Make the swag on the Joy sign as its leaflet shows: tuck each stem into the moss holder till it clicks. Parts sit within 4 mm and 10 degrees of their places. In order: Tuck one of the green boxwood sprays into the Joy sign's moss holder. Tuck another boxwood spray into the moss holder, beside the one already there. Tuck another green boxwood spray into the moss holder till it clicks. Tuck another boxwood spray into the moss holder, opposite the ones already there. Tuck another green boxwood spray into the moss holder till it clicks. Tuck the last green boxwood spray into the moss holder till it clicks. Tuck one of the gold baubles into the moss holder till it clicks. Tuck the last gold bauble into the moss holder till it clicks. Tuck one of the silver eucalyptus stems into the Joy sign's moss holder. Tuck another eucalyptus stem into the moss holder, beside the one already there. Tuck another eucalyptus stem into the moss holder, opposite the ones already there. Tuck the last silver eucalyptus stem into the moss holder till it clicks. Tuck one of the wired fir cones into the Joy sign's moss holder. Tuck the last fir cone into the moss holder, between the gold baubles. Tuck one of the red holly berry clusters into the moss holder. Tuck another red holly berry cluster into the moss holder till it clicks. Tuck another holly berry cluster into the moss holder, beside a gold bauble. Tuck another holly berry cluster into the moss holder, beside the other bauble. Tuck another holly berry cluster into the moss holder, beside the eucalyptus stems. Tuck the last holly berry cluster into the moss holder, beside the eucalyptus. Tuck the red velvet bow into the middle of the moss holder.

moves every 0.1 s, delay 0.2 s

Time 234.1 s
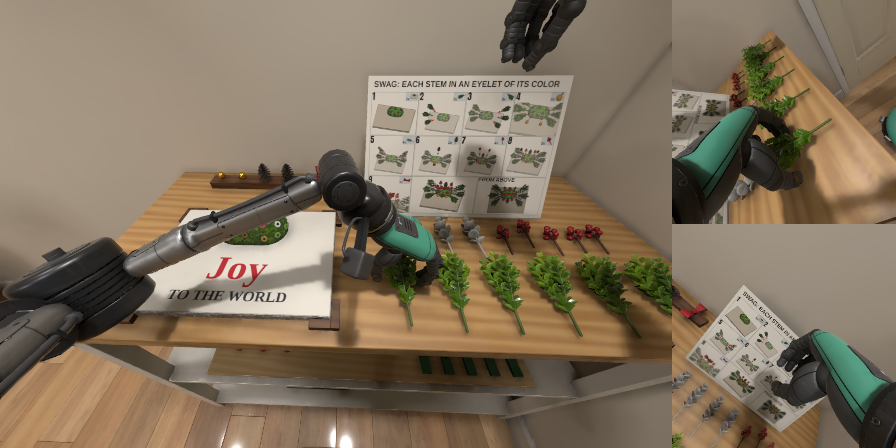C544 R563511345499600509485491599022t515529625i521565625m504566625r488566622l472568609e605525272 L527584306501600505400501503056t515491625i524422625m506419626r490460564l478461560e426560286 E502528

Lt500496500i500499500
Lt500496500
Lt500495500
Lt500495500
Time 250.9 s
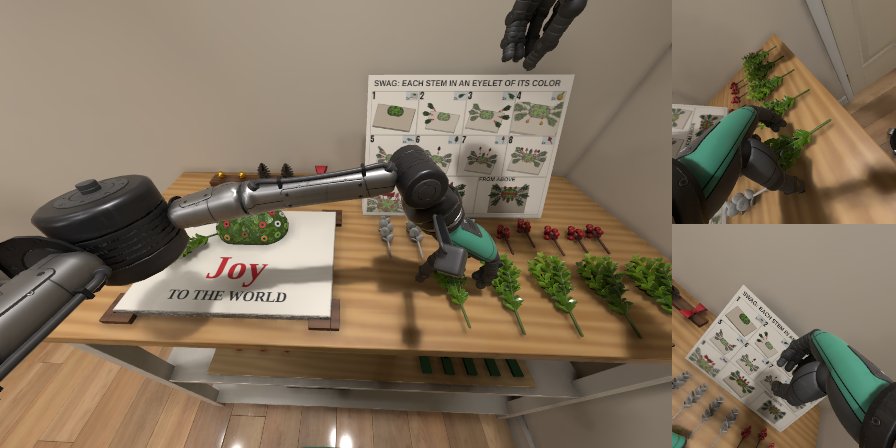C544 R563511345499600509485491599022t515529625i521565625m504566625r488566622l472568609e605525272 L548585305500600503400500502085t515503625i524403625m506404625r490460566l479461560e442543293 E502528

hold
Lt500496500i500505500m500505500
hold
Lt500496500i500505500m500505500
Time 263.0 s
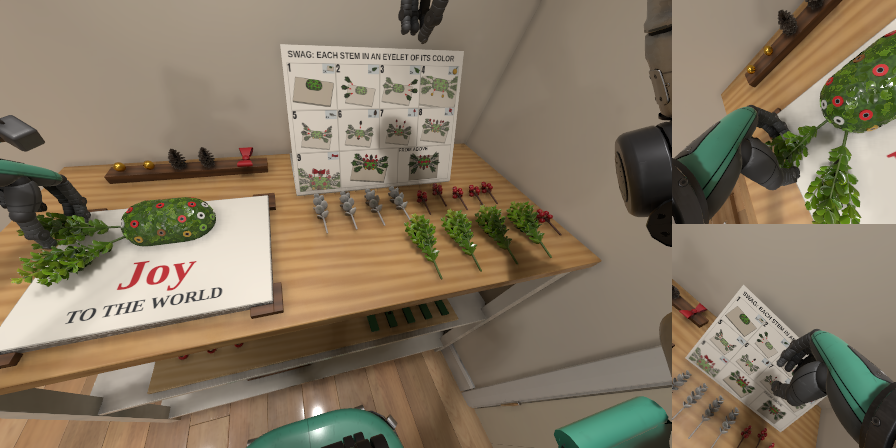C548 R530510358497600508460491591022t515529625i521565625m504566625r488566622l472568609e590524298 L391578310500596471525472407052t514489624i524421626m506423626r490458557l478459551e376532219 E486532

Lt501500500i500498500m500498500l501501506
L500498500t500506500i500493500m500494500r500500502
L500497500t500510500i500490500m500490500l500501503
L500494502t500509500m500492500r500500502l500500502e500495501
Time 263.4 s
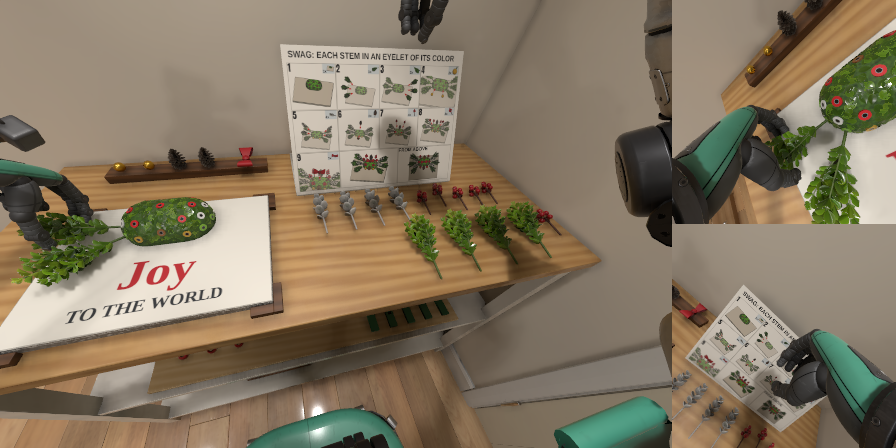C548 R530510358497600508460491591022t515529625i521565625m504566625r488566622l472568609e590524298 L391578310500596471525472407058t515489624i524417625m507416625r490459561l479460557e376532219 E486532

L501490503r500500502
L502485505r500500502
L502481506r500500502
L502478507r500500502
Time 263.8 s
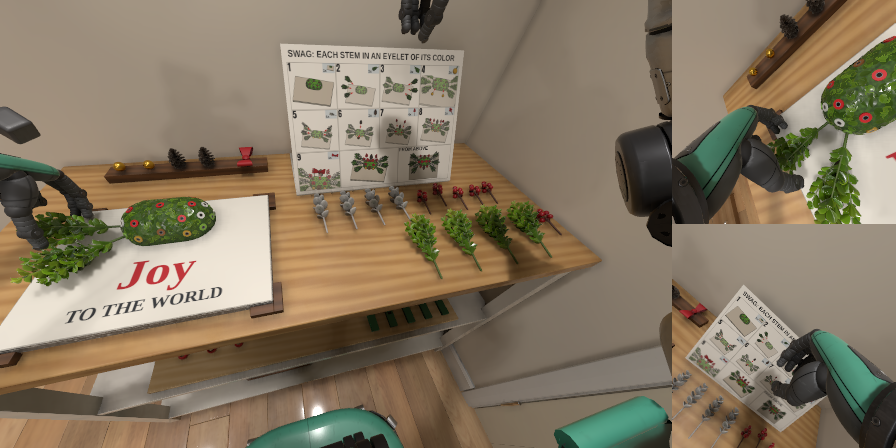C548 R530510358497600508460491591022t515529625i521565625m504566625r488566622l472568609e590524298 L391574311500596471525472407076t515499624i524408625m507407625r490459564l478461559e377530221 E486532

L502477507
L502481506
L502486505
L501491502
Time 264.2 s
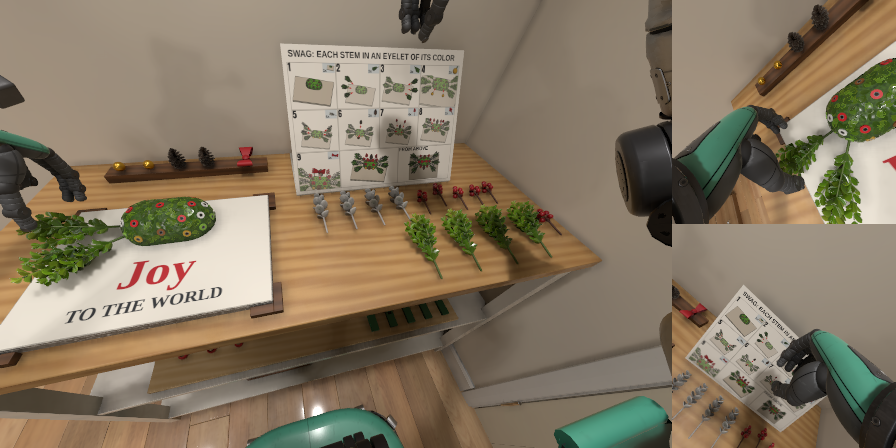C548 R530510358497600508460491591022t515529625i521565625m504566625r488566622l472568609e590524298 L392566314500596472525472407077t515499624i524408625m507407625r490459566l478461560e378528225 E486532

hold
hold
L500500500
hold
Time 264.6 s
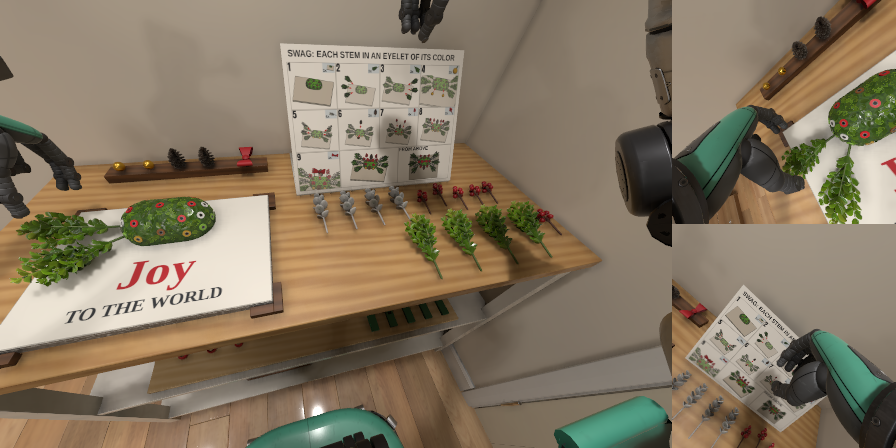C548 R530510358497600508460491591022t515529625i521565625m504566625r488566622l472568609e590524298 L392563315500596471525472407077t515500624i524408625m507407625r490459566l478461560e378528226 E486532

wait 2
L510499500t500504500i500495500m500496500
L521498501500501500500
L534498501501504500500
L544499501502508500500
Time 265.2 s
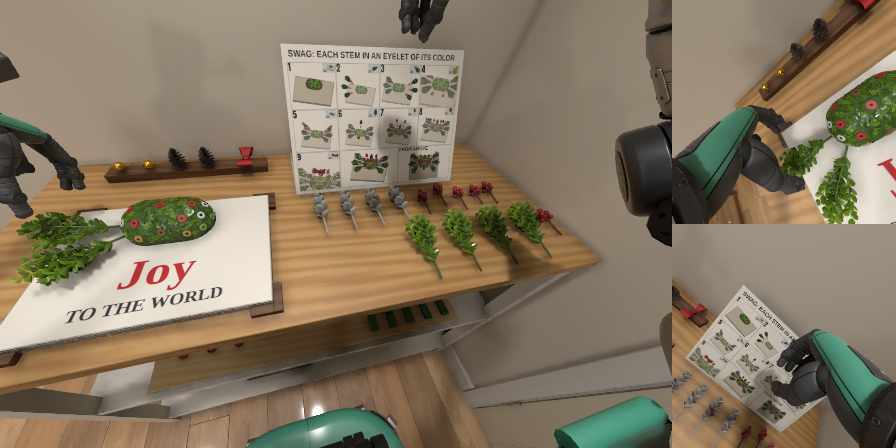C548 R530510358497600508460491591022t515529625i521565625m504566625r488566622l472568609e590524298 L398562315500596472524472407084t515503624i524403625m507404625r490459566l478461560e378528227 E486532

L552500500502513500500e504498512
L556501500503517500500e505498514
L557501500503518499500e507498517
L557502500503519499500e508499519
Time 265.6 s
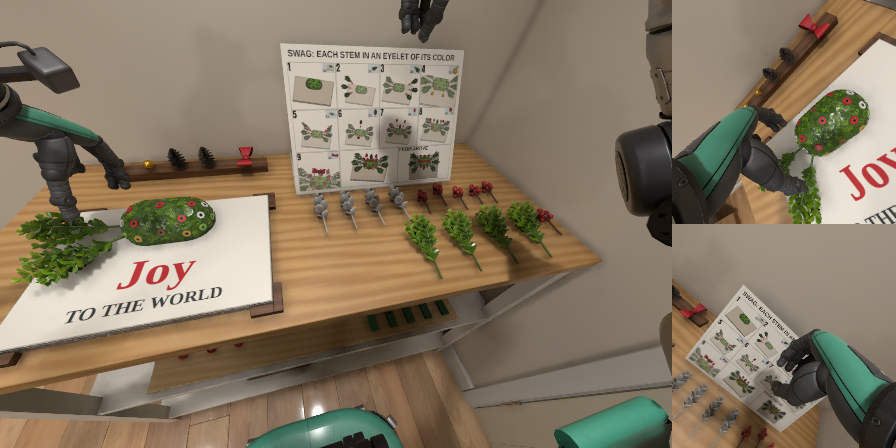C548 R530509358497600508460491591022t515529625i521565625m504566625r488566622l472568609e590524298 L419563316494597476505476403085t515504624i524403625m507404625r490459566l478461560e380527232 E486532

L557501500503519499500e509498520
L557502499503519499500
L557501500503519498500
L557502499503519498500
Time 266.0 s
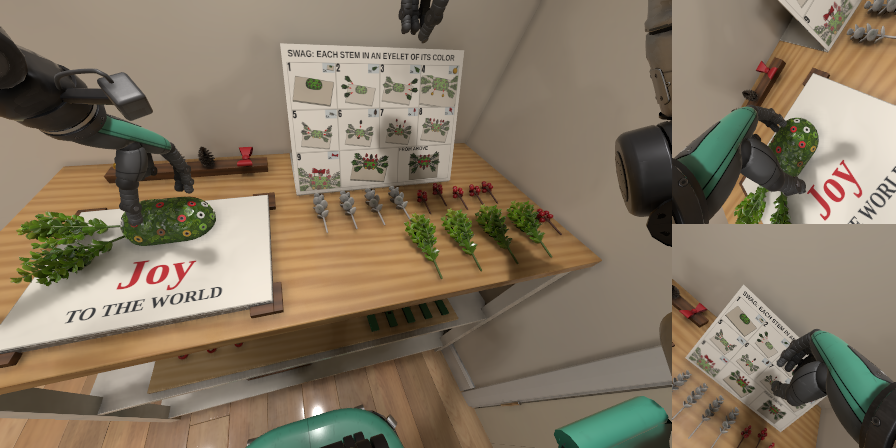C548 R530510358497600508460491591022t515529625i521565625m504566625r488566622l472568609e590524298 L443564317489598482478480404085t515504624i524403625m507404625r490459566l478461560e384527241 E486532

L557501500503519498500
L556501500503519497500e519501526
L556501500503519497500e521500526
L556501500503519497500e524501526
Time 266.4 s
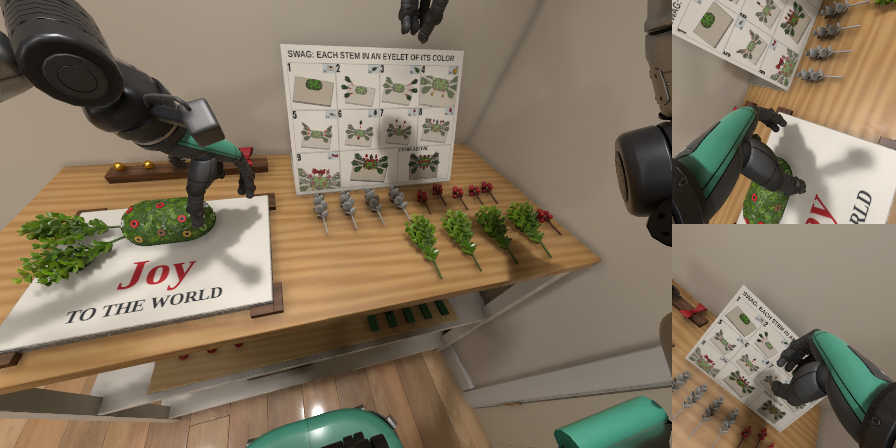C548 R530510358497600508460491591022t515529625i521565625m504566625r488566622l472568609e590524298 L464564317488599489455484412085t515504624i524403625m507404625r490459566l478461560e391528253 E486532

L556502500502519497500e527503527
L556502500502519497500e528503525
L556502499502519497500
L556500500503519497500
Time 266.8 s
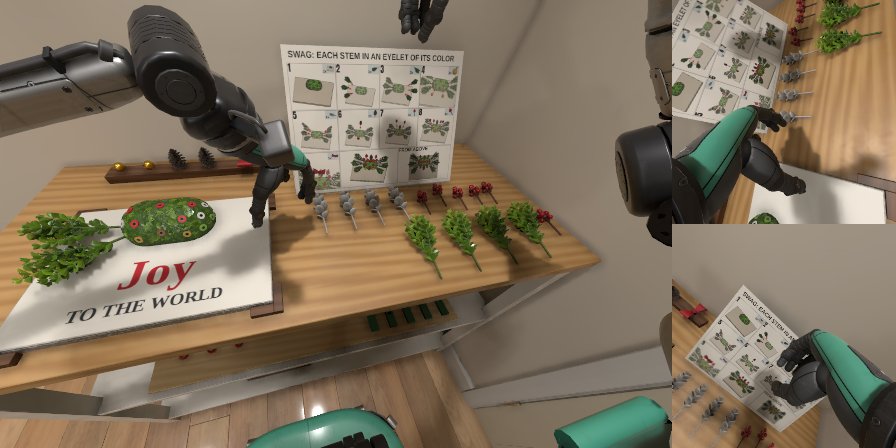C548 R530510358497600508460492591022t515529625i521565625m504566625r488566622l472568609e590524298 L488565318489599495432489428085t515504624i524403625m507404625r490459566l478461560e403528264 E486532

L556501500502519496500
L555502500502519496500
L555502501502519496500e540505517
L556502501502518496500e543504515
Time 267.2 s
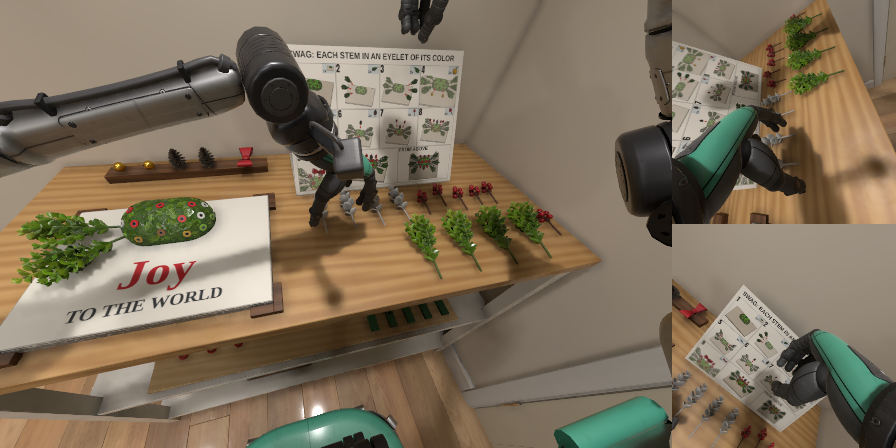C548 R530510358497600508460491591022t515529625i521565625m504566625r488566622l472568609e590524298 L514566319493600501412495452085t515504624i524403625m507404625r490459566l478461560e418531274 E486532

L556503501501516497500e546505513
L554505500501514497500e548504511
L549506501501510498500e542495506
L541509501501505498500e535487503
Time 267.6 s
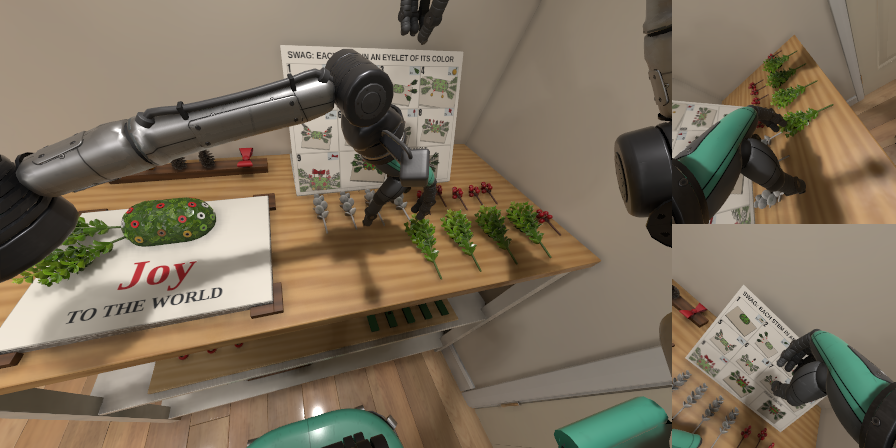C548 R530510358497600508460492591022t515529625i521565625m504566625r488566622l472568609e590524298 L535567319497600503404498471085t515504624i524403625m507404625r490459566l478461560e438532280 E486532

L525512501e521488501
L510514501500500499500e508497500
L501510502
hold
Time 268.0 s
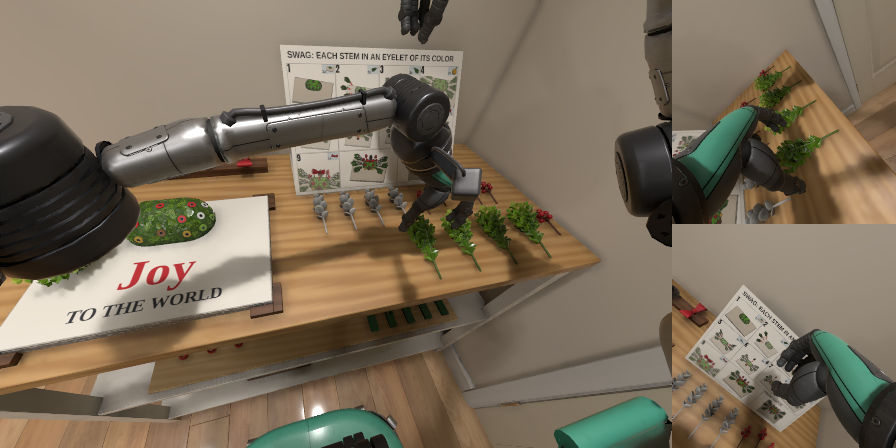C548 R530510358497600508460491591022t515529625i521565625m504566625r488566622l472568609e590524298 L547573320499600503403499476085t515504624i524403625m507404625r490459566l478461560e448529281 E486532

hold
hold
hold
hold
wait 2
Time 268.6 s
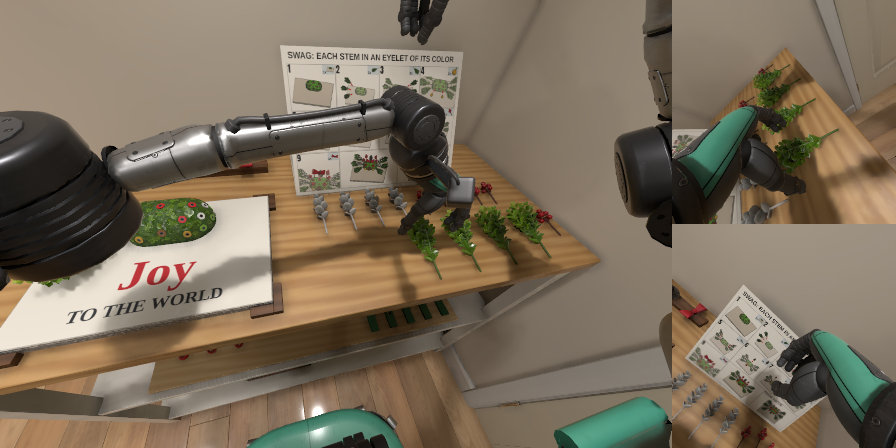C548 R530510358497600508460491591022t515529625i521565625m504566625r488566622l472568609e590524298 L547573320499600503403500476085t515504624i524403625m507404625r490459566l478461560e448530280 E486532

L500500501
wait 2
L500499499
L500501499
L500508500
L500516500
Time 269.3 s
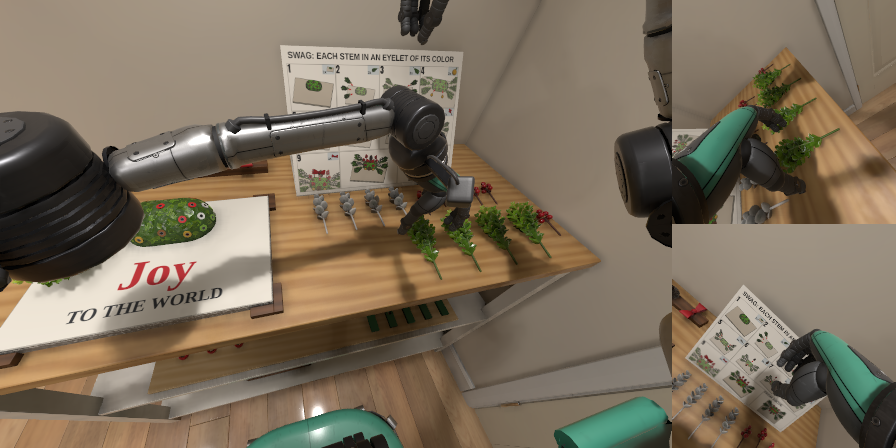C548 R530510358497600508460491591022t515529625i521565625m504566625r488566622l472568609e590524298 L547574321499600503403500476085t515504624i524403625m507404625r490459566l478461560e448530281 E486532

L500521500
L500520500
L500516500
L500511500
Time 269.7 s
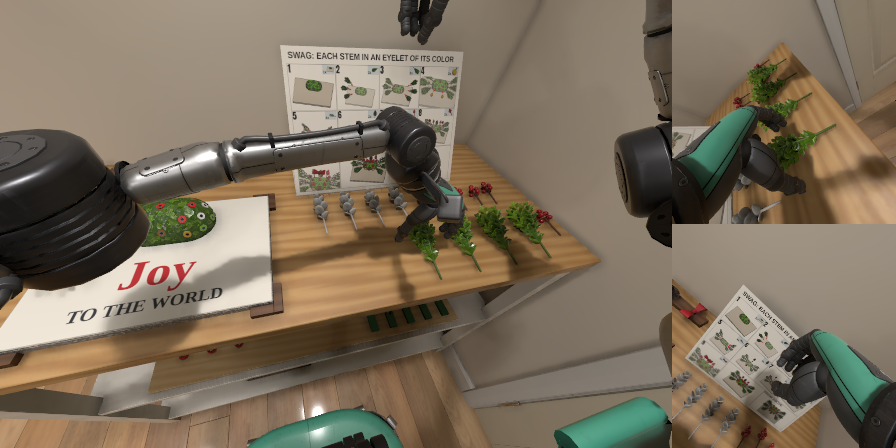C548 R530510358497600508460491591022t515529625i521565625m504566625r488566622l472568609e590524298 L547582321499600503403500476085t515504624i524403625m507404625r490460566l478461560e448534280 E486532

hold
L499507500t500497500i499504500m500503500
Lt500495500i499506500m500505500
Lt500495500i500506500m500505500
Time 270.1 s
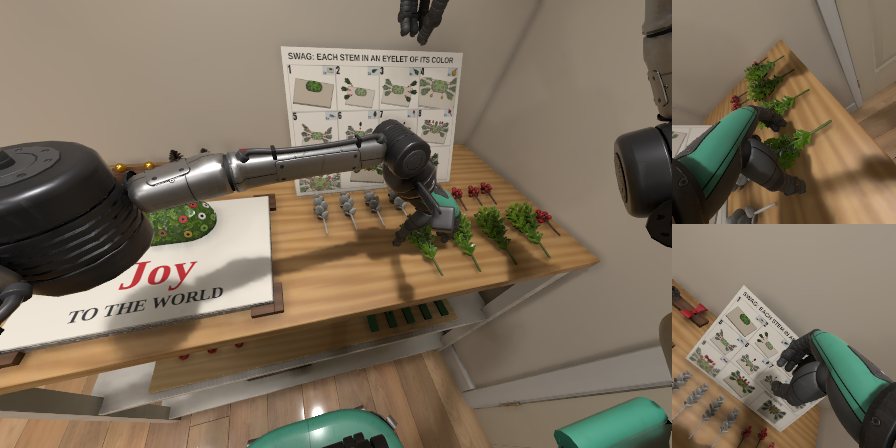C547 R530510358497600508460491591022t515529625i521565625m504566625r488566622l472568609e590524299 L547583321500600504403501476084t515503624i524404625m507404625r490460563l478461560e448535281 E486532

Lt500495500i500506500m500505500
Lt500495500i500506500m500505500
Lt500495500i500506500m500505500
Lt500495500i500506500m500505500
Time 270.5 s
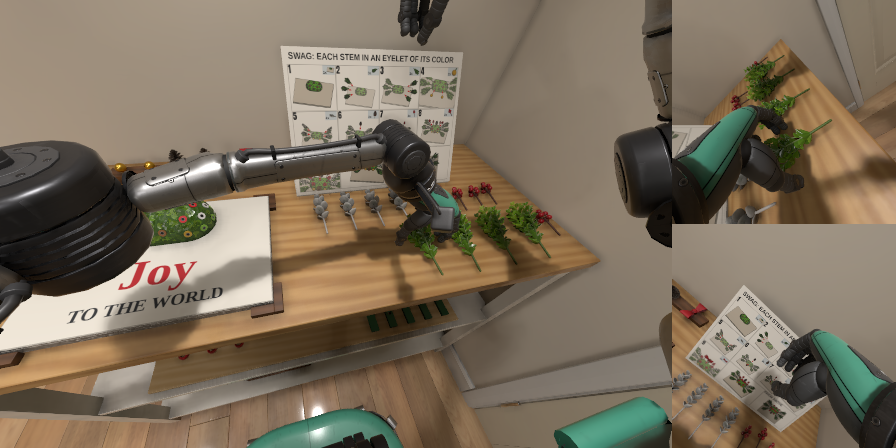C547 R530510358497600508460491591022t515529625i521565625m504566625r488566622l472568609e590524299 L547583321500600504403501476070t515496624i524412625m506411625r490460563l478461560e448535281 E486532

Lt500496500i500505500m500505500
Lt500496500i500505500m500505500
Lt500496500i500505500m500505500
Lt500496500i500505500m500505500
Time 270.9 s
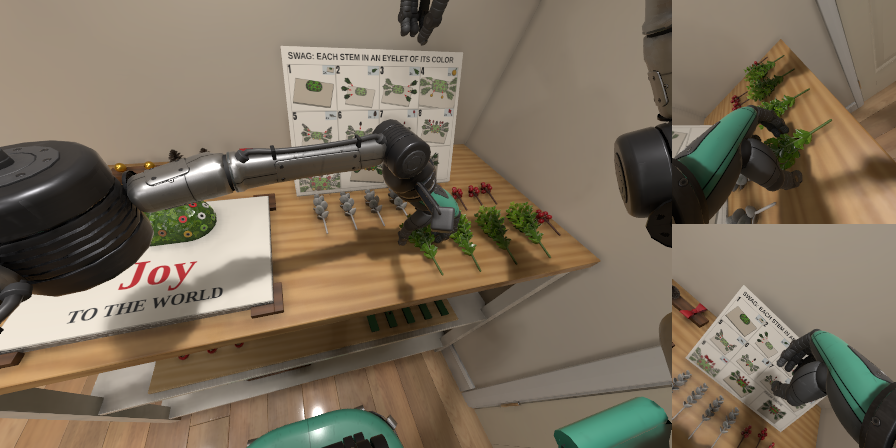C547 R530510358497600508460491591022t515529625i521565625m504566625r488566622l472568609e590524299 L547583321500600504403501476057t515490624i524420625m506418625r490460563l478461560e448535281 E486532

Lt500496500i500505500m500505500
Lt500496500i500505500m500499500
Lt500496500i500499500m500499500
Lt500496500
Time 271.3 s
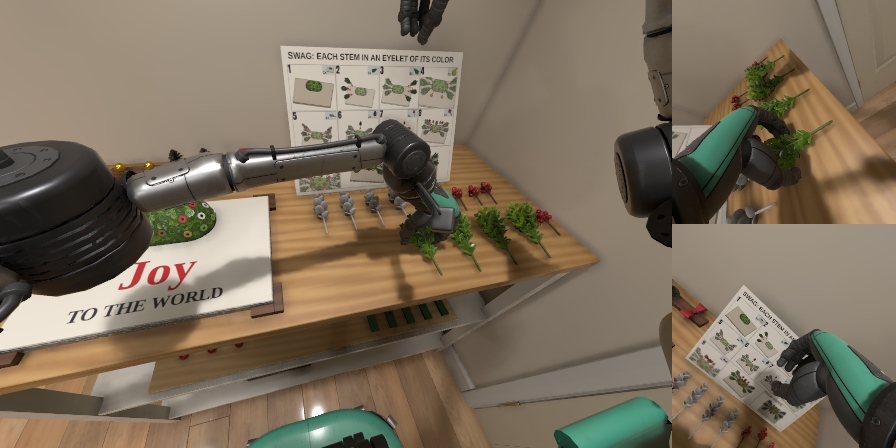C548 R530510358497600508460491591022t515529625i521565625m504566625r488566622l472568609e590524299 L547583321500600504403501476049t515486624i524424625m507420625r490460563l478461560e448535281 E486532

Lt500496500
L499505499t499500500
L500503499t500494499i500504500m500504499r500500502l501500499
L500499500t500488498i499507499m500507499r500500499l501500497
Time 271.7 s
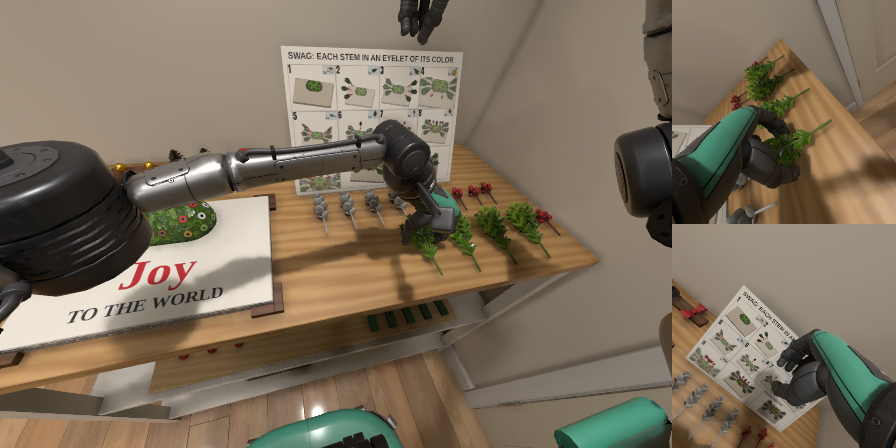C548 R530510358497600508460491591022t515529625i521565625m504566625r488566622l472568609e590524299 L547583321499600504403500476048t515484625i524422625m507419625r490460563l478461560e448535281 E486532

L500493500t501483497i499509499m500509498r500500497
L500486500e499491500
L500480499t501483497i500509499m499509498r500500497l501500498e500488500
L500479499r500499497l501500498e500489500
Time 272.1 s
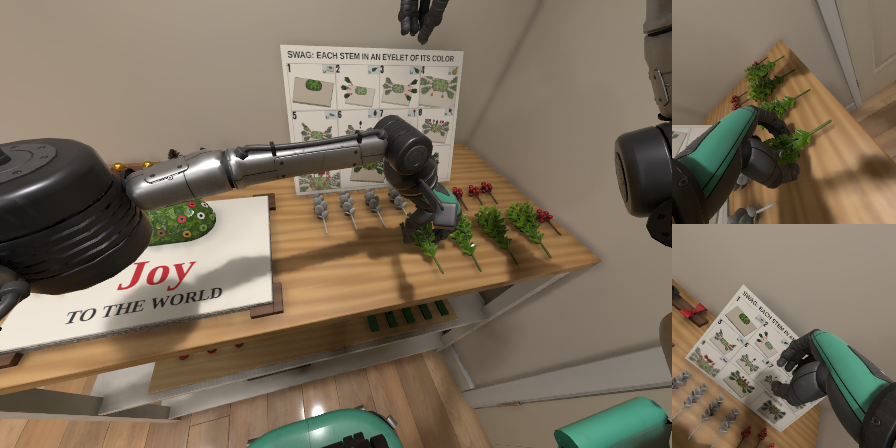C548 R530510358497600508460491591022t515529625i521565625m504566625r488566622l472568609e590524298 L547580321499600503403500476045t515482624i523424625m507421625r490460561l479461557e448533280 E486532

L500481499l500500498
L500486500t501482497i499508499r500499497l500500498
L500492500
L500497500r500499498l500499498
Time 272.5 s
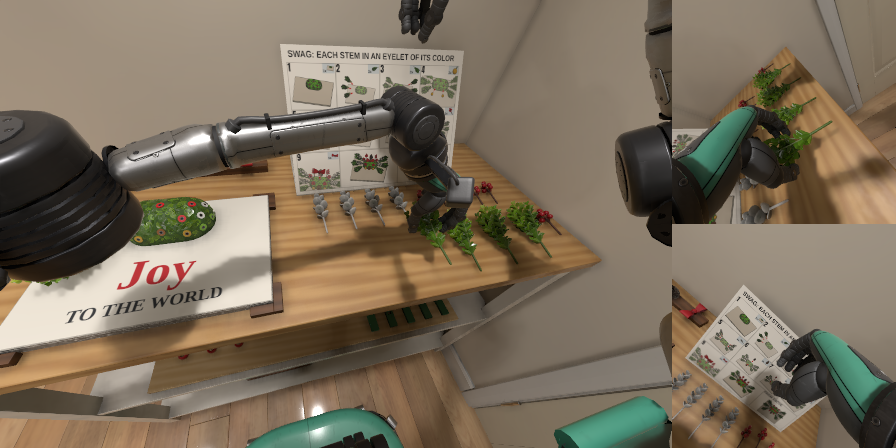C548 R530510358497600508460491591022t515529625i521565625m504566625r488566622l472568609e590524298 L547572321499600503403500476044t515482624i524425625m506421625r490459558l479461554e448529280 E486532

hold
hold
Lr499499499l500499499
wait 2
L492492500
L483485501e485488499
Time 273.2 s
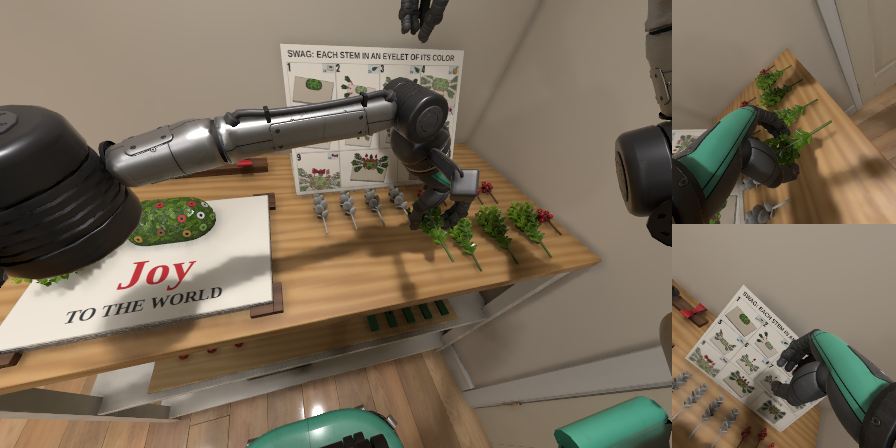C548 R530510358497600508460491591022t515529625i521565625m504566625r488566622l472568609e590524298 L547572321499600503403500476044t515482624i524424625m506421625r490457556l478459552e448529280 E486532

L471480502500497501500e475482497
L461479502500495503500e468484495
L452483503499492504500e463487493
L446489504499490505500e461488491
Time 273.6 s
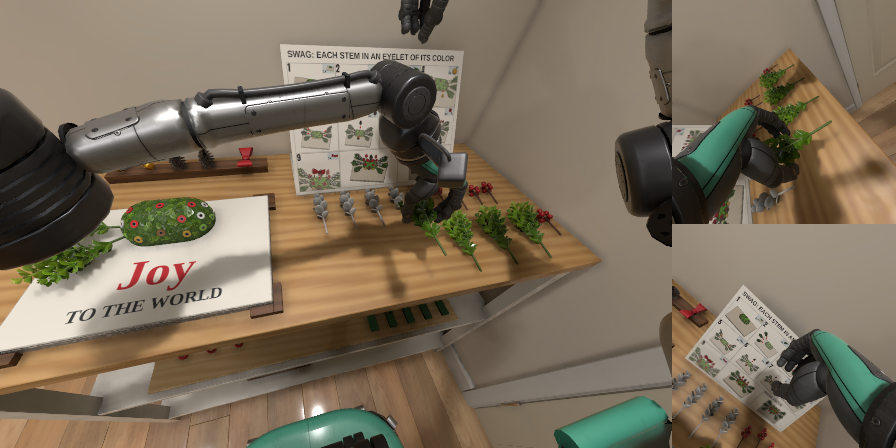C548 R530510358497600508460491591022t515529625i521565625m504566625r488566622l472568609e590524298 L538566321498600503404499473044t515482624i524424625m506421625r490457556l478459552e438523279 E486532

L443494505499488506500e461489488
L443496505498488506500e463492486
L443497505498488507500e466493485
L443500504498487507500e468494484
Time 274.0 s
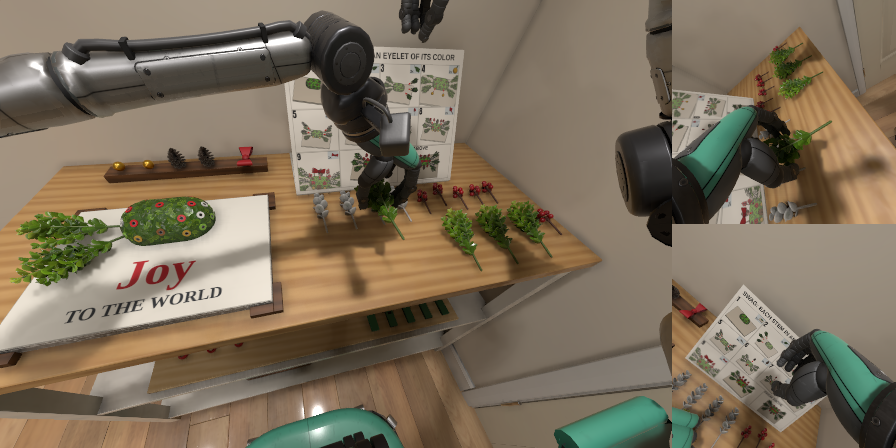C548 R530510358497600508460491591022t515529625i521565625m504566625r488566622l472568609e590524298 L516561323491600502409493459044t515482624i524424625m506421625r490457556l478459552e422519274 E486532

L443501504498487506500e468495482
L442500505497488506500e470496481
L443500505497488506500e474498482
L443499505497487506500e476497481
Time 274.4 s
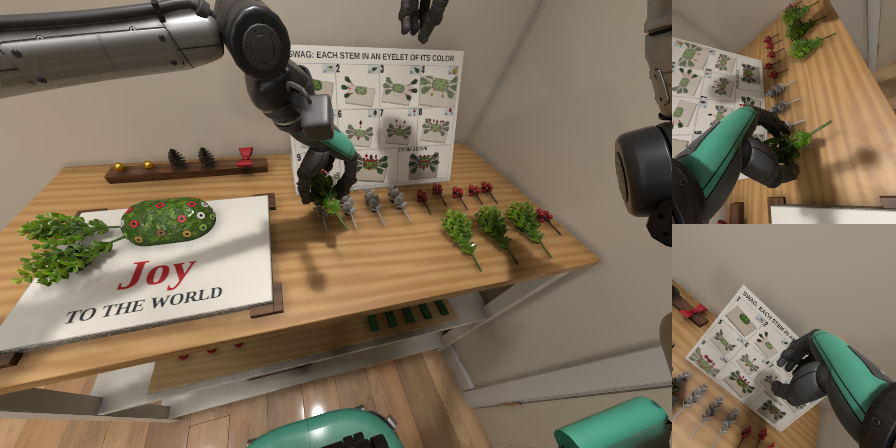C548 R530510358497600508460491591022t515529625i521565625m504566625r488566622l472568609e590524298 L488561324482598496420483442044t515482624i524424625m506421625r490457556l478459552e408517267 E486532

L443500505497487506500e478497481
L443500505497488506500
L443500505496488506500
L443499506496488506500
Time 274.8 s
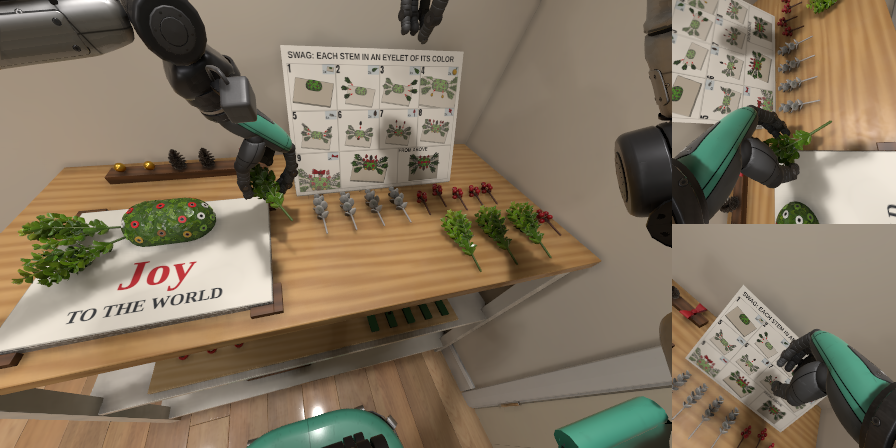C548 R530510358497600508460491591022t515529625i521565625m504566625r488566622l472568609e590524298 L467561326477597489432476431044t515482624i524424625m506421625r490457556l478459552e398517259 E486532

L443500505496488505500e486499484
L443500505496488505500e488498485
L443499505496488505500e490499487
L443500506496488505500e493500491
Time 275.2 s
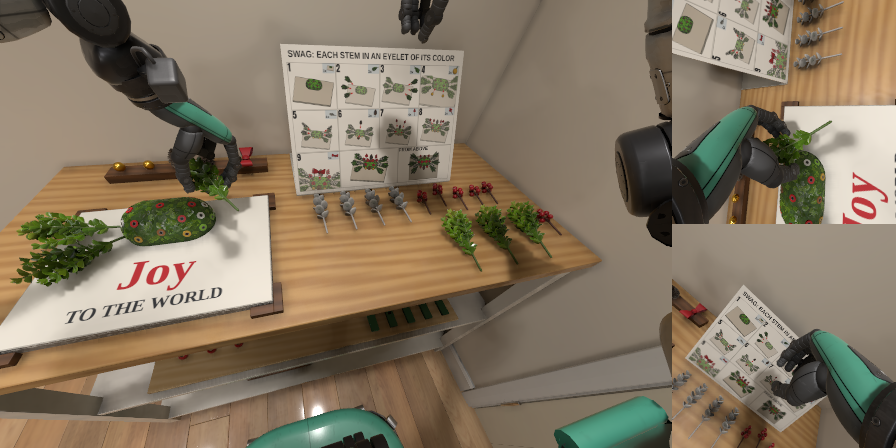C548 R530510358497600508460491591022t515529625i521565625m504566625r488566622l472568609e590524298 L443561327473594479447467422044t515482624i524424625m506421625r490457556l478459552e392517252 E486532

L443501506496488504500e494502493
L443501505495487504500e496501495
L443503505495487504500e498500497
L443505505496488504500
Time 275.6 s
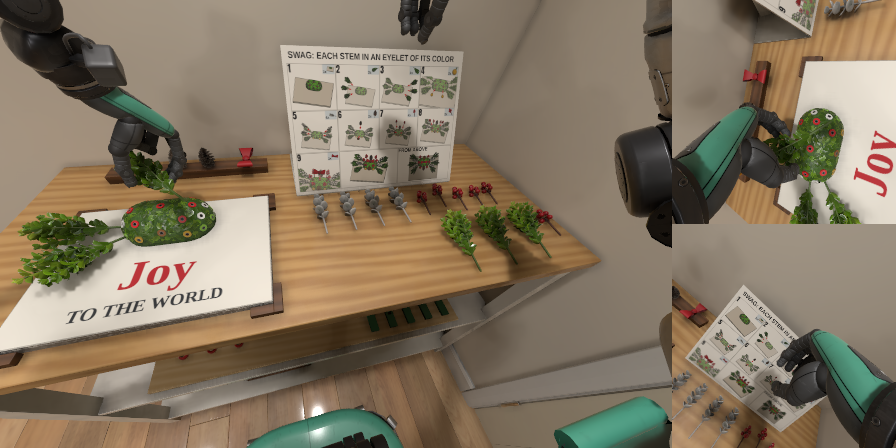C548 R530510358497600508460491591022t515529625i521565625m504566625r488566622l472568609e590524298 L416561328473590466466458416044t515482624i524424625m506421625r490457556l478459552e390517248 E486532

L444511505496490504500
L448517505496492503500
L459525503497495502500
L472529501499497501500
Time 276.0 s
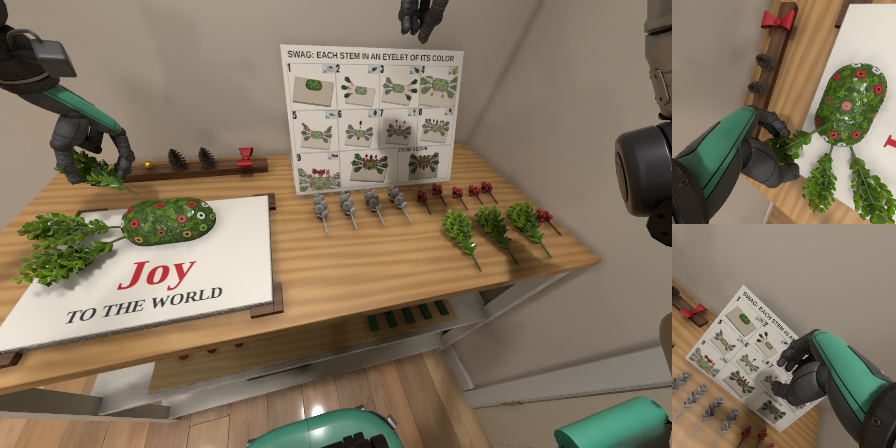C548 R530510358497600508460491591022t515529625i521565625m504566625r488566622l472568609e590524298 L395565330475587457479452415044t515482624i524424625m506421625r490457556l478459552e390519249 E486532

L491523498
L506513496
L509505497
L504502498t500483497i499509499m501508499
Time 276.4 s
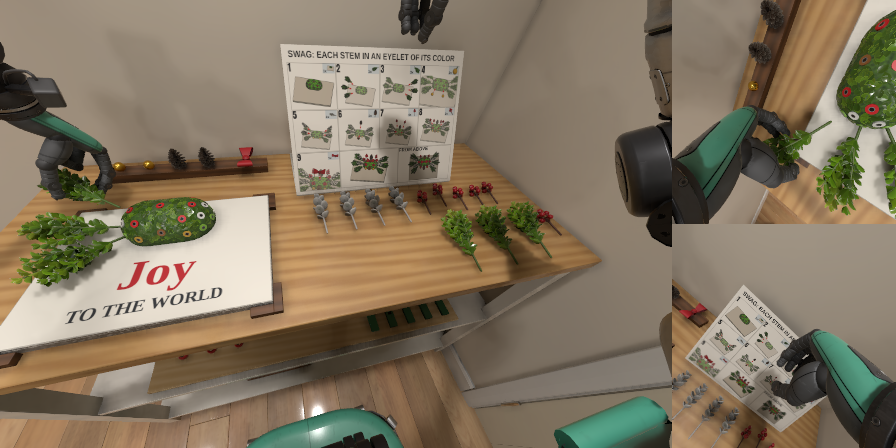C548 R530510358497600508460491591022t515529625i521565625m504566625r488566622l472568609e590524298 L387575329476586455483450415044t515482624i524424625m506421625r490457556l478459552e389523248 E486532

hold
hold
hold
hold
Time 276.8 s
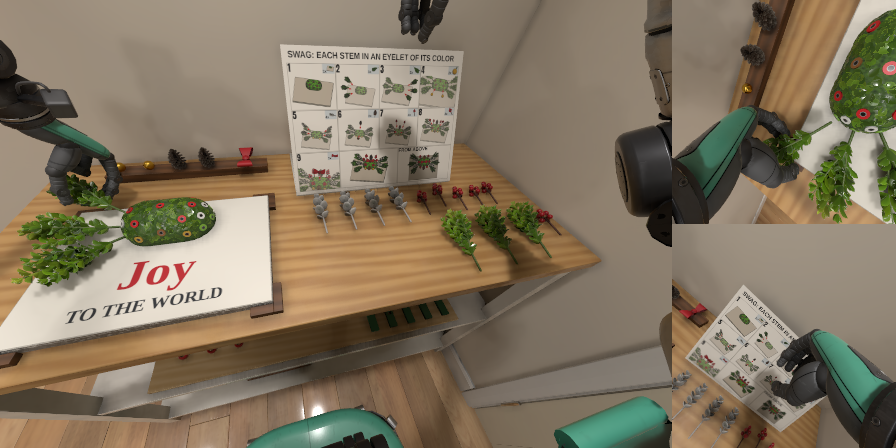C548 R530510358497600508460491591022t515529625i521565625m504566625r488566622l472568609e590524298 L388576329476586455483450415044t514481624i524424626m507421625r490457556l478459552e388523248 E486532

hold
hold
hold
L501499499t502483496i499509498m499508498
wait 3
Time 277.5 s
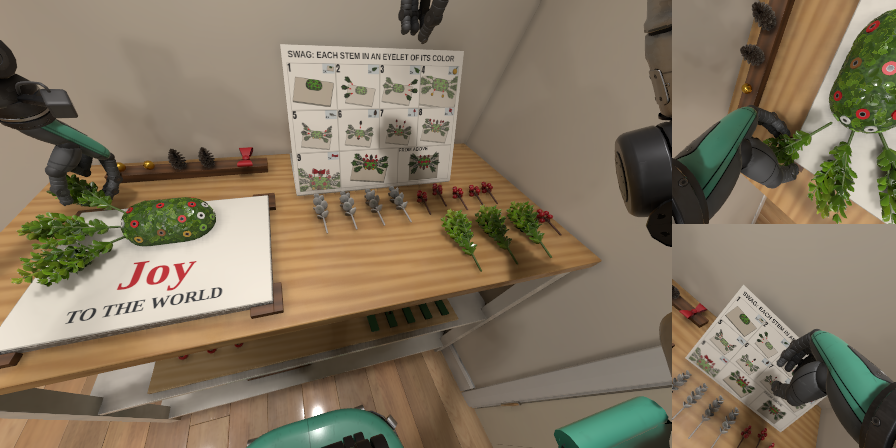C548 R530510358497600508460491591022t515529625i521565625m504566625r488566622l472568609e590524298 L388575329476586455483450415044t514482624i524425625m507421625r490457556l478459552e388523248 E486532

L500502500501498501500
L501504500501497501500t503483497
hold
hold
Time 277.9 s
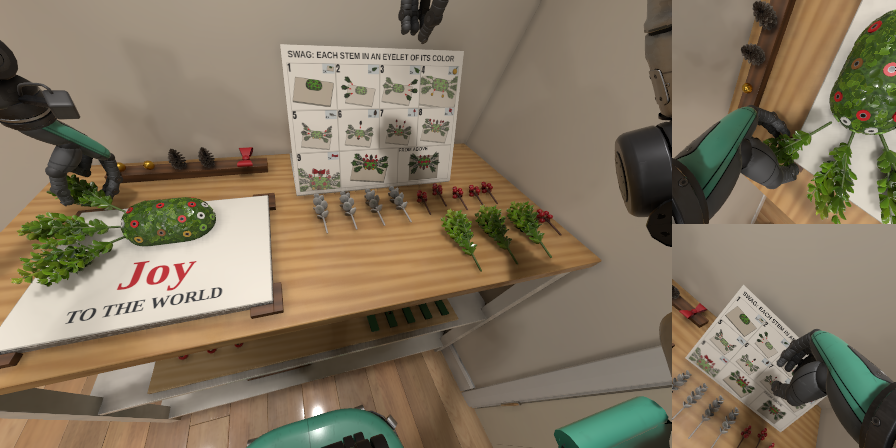C548 R530510358497600508460491591022t515529625i521565625m504566625r488566622l472568609e590524298 L388576329476586455486451414044t515482624i523425625m506421625r490457556l478459552e388524247 E486532

hold
hold
L500500500
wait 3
L501500499500501500500
L502500499500502500500e500496500
L503500499
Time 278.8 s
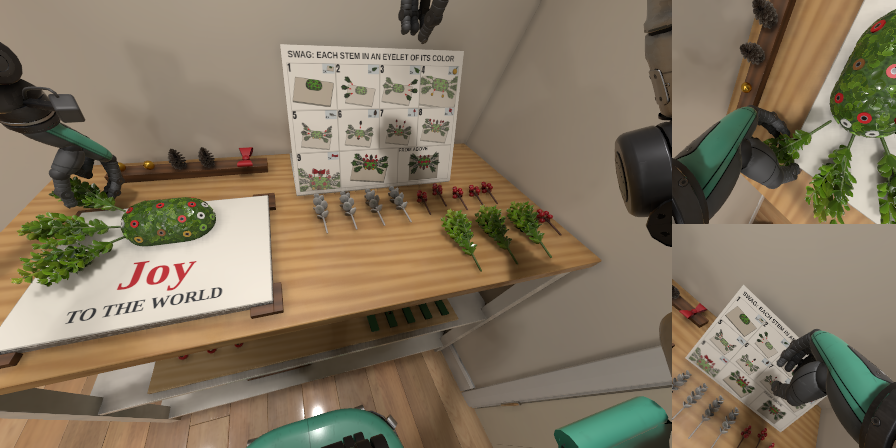C548 R530510358497600508460491591022t515529625i521565625m504566625r488566622l472568609e590524298 L388577329476586455485451414044t516482624i523425625m506421625r490457556l478459552e388524247 E486532

L503499499
L503500498
L503500498
L503500499
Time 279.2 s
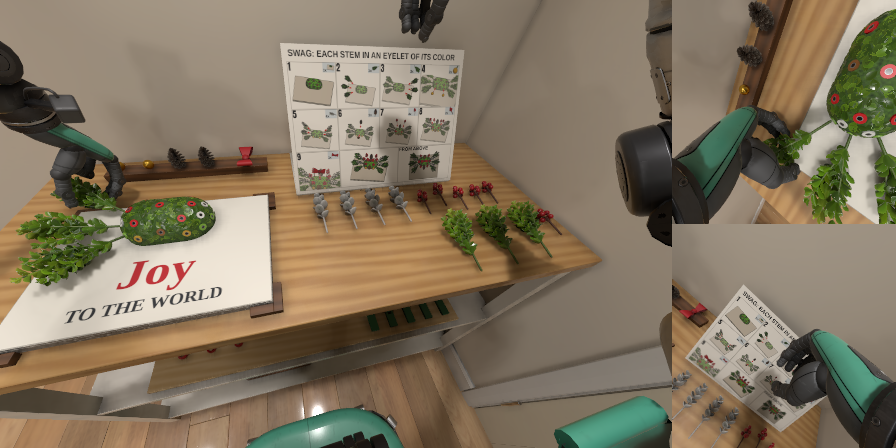C548 R530509358497600508460491591022t515529625i521565625m504566625r488566622l472568609e590524298 L389577328475586455484451414044t516482624i523425625m506421625r490457556l478459552e388522247 E486532

L503500499
hold
L501500499t500483497
hold
